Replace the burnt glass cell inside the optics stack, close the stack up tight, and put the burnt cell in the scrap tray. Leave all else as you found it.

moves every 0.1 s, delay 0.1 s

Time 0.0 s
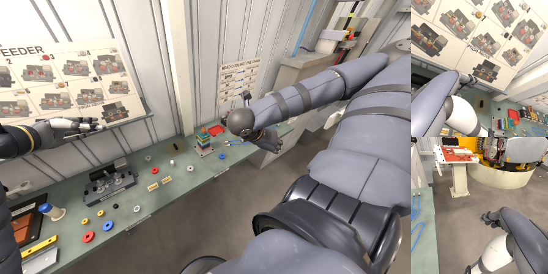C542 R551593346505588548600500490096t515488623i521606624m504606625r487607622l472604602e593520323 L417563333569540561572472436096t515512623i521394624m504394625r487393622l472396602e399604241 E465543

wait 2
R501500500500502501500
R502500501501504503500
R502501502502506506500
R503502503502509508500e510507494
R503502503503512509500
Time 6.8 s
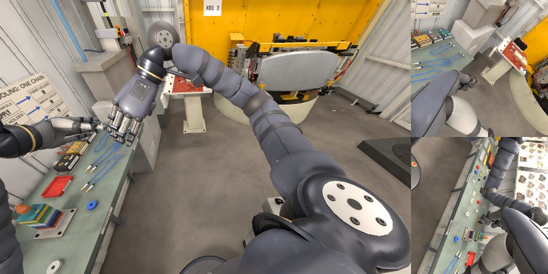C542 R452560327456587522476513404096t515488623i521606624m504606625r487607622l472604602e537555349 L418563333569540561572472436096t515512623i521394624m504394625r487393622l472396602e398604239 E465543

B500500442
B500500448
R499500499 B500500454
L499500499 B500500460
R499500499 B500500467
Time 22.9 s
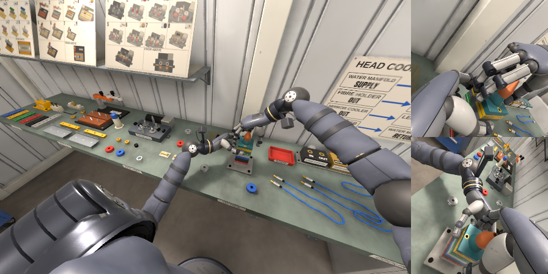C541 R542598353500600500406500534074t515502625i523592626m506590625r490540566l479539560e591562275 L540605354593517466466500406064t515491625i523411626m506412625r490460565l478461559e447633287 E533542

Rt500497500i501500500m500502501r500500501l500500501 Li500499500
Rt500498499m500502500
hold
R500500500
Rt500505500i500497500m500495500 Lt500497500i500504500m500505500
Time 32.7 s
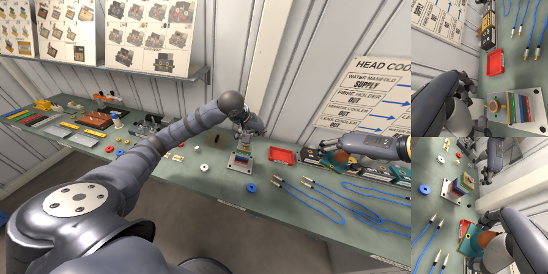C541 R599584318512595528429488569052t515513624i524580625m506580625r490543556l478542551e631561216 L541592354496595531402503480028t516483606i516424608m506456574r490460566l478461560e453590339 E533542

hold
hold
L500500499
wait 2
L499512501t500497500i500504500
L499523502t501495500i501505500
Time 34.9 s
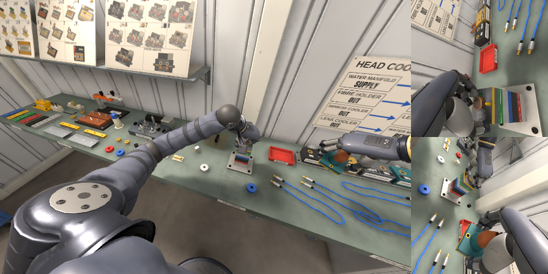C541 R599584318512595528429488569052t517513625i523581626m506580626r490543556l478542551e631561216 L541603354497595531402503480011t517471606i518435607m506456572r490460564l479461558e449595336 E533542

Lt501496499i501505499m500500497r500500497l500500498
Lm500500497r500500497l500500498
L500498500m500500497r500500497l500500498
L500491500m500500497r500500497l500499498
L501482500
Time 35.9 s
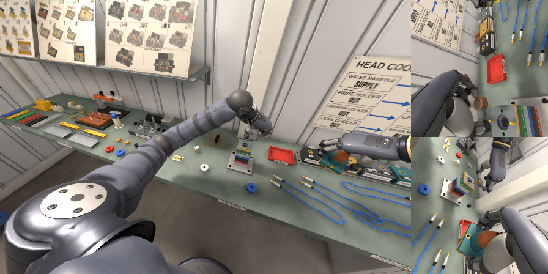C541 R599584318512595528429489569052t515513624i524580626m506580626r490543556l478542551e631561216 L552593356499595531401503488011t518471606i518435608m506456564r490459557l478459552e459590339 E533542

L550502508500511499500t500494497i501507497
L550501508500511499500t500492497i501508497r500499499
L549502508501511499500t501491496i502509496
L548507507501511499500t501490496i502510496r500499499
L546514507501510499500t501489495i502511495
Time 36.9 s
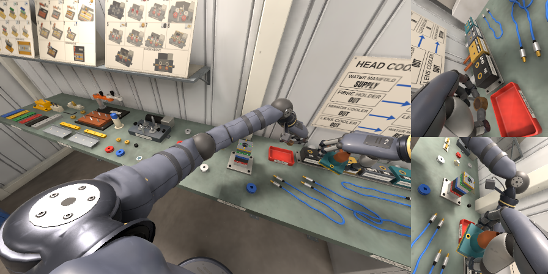C541 R599584318512595528429488569052t515513624i524580626m506580626r490543556l478542551e631561216 L595611363509595529402503521011t517471606i518435608m506455563r490457556l478458550e496582331 E533542

L500525500t500492497i501508497m500500499
L499513500t500496498i501505498
L499505500
hold
hold
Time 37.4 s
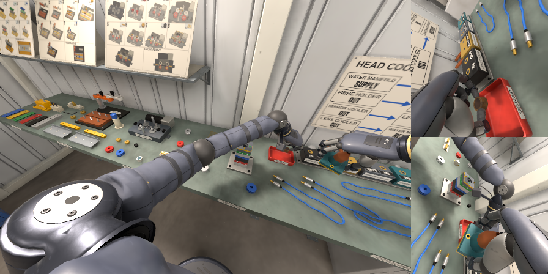C541 R599584318512595528429488569052t515513624i524580626m506580626r490543556l478542551e631561216 L596620364509595529402503521011t517471606i518435608m506455562r490457556l478458550e496587328 E533542

L499511500
L498523501
L498527501
L499522500
L499513499
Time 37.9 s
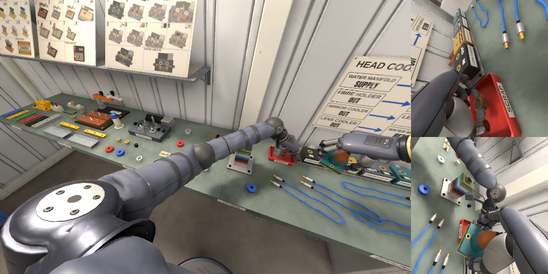C541 R599584318512595528429488569052t515513624i524580626m506580626r490543556l478542551e631561216 L595629364509595529402503521011t517471606i518435608m506455562r490457556l478458550e495590327 E533542

hold
L500499500
hold
Lt500497498i500504498
L500500500t500499500i500501500
Lt500501500i500499500
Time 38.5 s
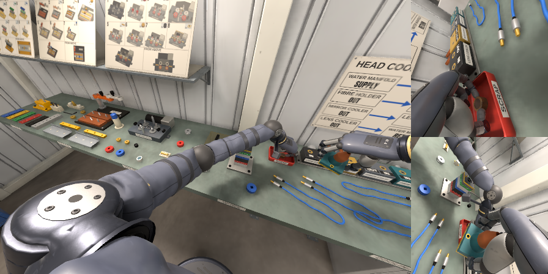C541 R599584318512595528429488569052t515513624i524580626m506580626r490543556l478542551e631561216 L595631364509595529402503521011t517471606i517435608m506455562r490457556l478458550e495592326 E533542

Lt500503500i500498500
L500498500t500504501i500497500
L499487500t500505501i500496500
L498473500t499504500i499496500m500501505r500502503l500502504
L492463503500498500500m500501506r500501503l500501503
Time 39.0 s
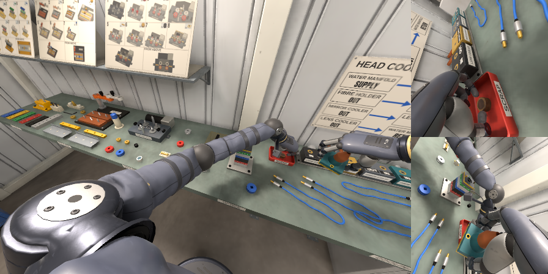C541 R599584318512595528429488569052t515513624i524580626m506580626r490543556l478542551e631561216 L595628364510595530402503521018t517476607i517431608m506455562r490457556l478458550e495591326 E533542

Rt503531493i498484497m500485496 L482461506500497500500t500500499m500500506r500502506l501502506
L467472510500494500500m500500506r500501503l501501502
L455488515500491500500m500500506r500500502l501502503
L449498517499490500500r500500502l501501503
L448500517499490500500
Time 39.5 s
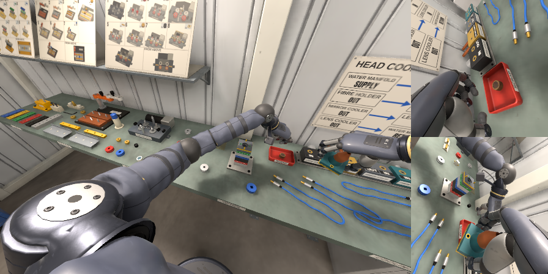C541 R599584318512595528429488569052t515513624i524580625m506580626r490543556l478542551e631561216 L579614369507595531401504510020t517477606i517429608m506456572r490459562l479461556e484590333 E533542

L448500517500490501500m500500501r500500502l500500502
L448500516500490501500r500500502
L448500514500490501500l500499501
L447501511499490500500e454502501
L446500507499490500500r500501501
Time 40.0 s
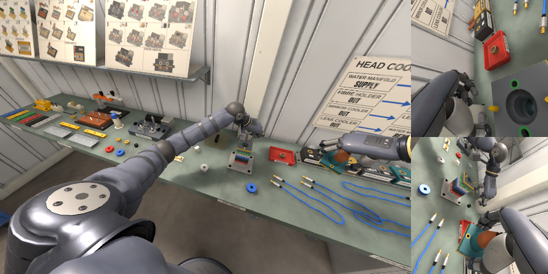C541 R599584318512595528429488569052t515513624i524580625m506580626r490543556l478542551e631562216 L551614377501595532400504491019t517477606i517429608m506456574r490459565l479461559e460595336 E533542

L446500504500490501500
L446500501500490501500
L446500498500490500500
L447500494500489500500
L447500492499489501500
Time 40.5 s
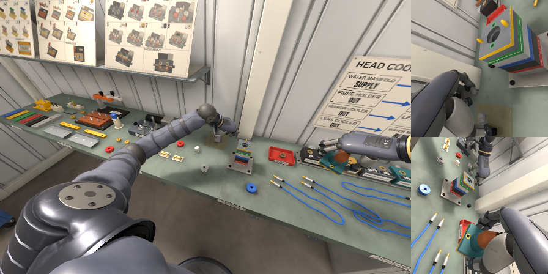C541 R599584318512595528429488569052t515513624i524580625m506580626r490543556l478542551e631562216 L522614378495595531404504473019t517477606i517429608m506456574r490460566l479461559e433596332 E533542

L447500490499490501500
L447500490500490500500
L446500490500489500500
L447500490499489500500
L453500491499491501500
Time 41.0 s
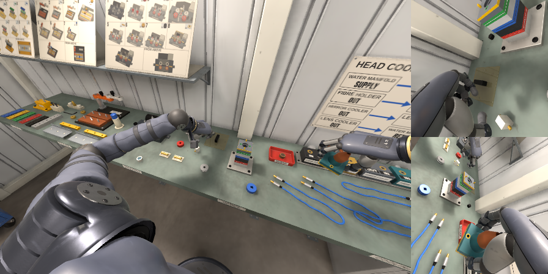C541 R599584318512595528429488569052t515513624i524580625m506580626r490543556l478542551e631562216 L493614373489595529411504454019t517477606i517429608m506456574r490460566l479461559e406587322 E533542

L459500493500492501500
L463500494500493500500
Rt501531493 L467499493500494500500e485403489
L469499493500494501500e497415489
L467499494500493500500e499437483
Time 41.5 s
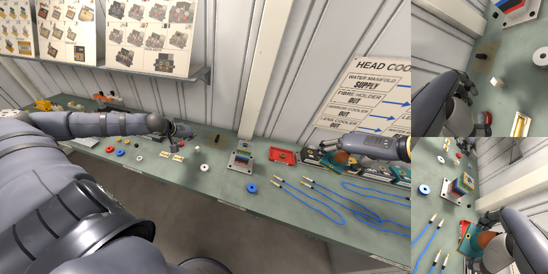C541 R599584318512595528429488569052t515513624i524580625m506580626r490543556l478542551e631562216 L472614369485595528418504443019t517477606i517429608m506456574r490460566l479461559e389550313 E533542

L460500493499492500500
L451499491499491500500
L446500489500490500500
L446500489500489500500
L446500490499489501500
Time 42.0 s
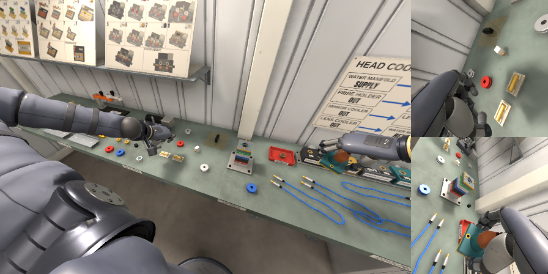C541 R599584318512595528429488569052t515513624i524580625m506580626r490543556l478542551e631561216 L448614364481595525429504430019t517477606i517429608m506456574r490460566l479461559e387523299 E533542

L446501490499490501500
L449505491500490501500
L453510491500490500500
L465516493500493500500
L480520496500496501500
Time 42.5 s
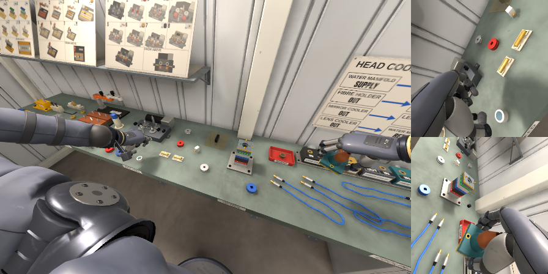C541 R599584318512595528429488569052t515513624i524580625m506580626r490543556l478542551e631562216 L421617359477595521443504418019t517477606i517429608m506456574r490460566l479461559e384517282 E533542

L493516499
hold
hold
L500499499500500500500
hold
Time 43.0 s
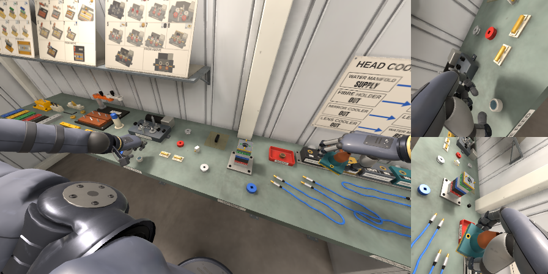C541 R599584318512595528429488569052t515513624i524580625m506580626r490543556l478542551e631561216 L418622358476595520444503417019t517477606i517429608m506456574r490460566l479461559e381522281 E533542

L499501500t500502500i500498499
L500508501t500503500i500497499
L501518500
L501522500
L500521500
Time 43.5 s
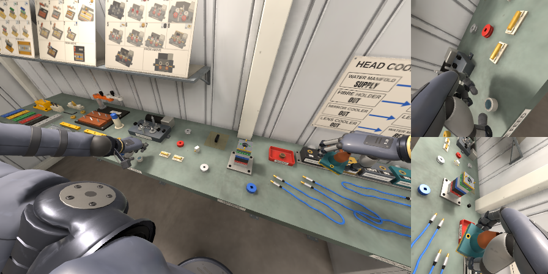C541 R599584318512595528429488569052t515513624i524580625m506580626r490543556l478542551e631561216 L418627358476595520445503417023t517480606i517426607m506456574r490460566l479461559e380526282 E533542

L499513500t499500500
hold
L500500499
hold
L500500500t501497500i500502500
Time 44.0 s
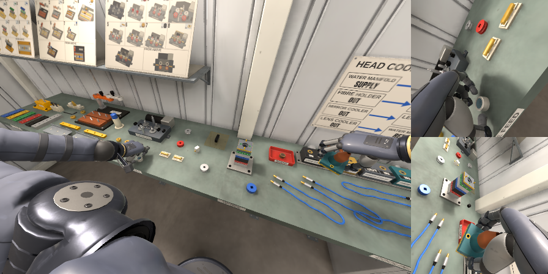C541 R599584318512595528429488569052t515513624i524580625m506580626r490543556l478542551e631561216 L418632358476595520445503417024t516480606i517426607m506456574r490460566l479461559e378532283 E533542

Lt501495500i500505500
L500501500
L500502500i500504500
Lt500498500i500504500
L500501500i500504500
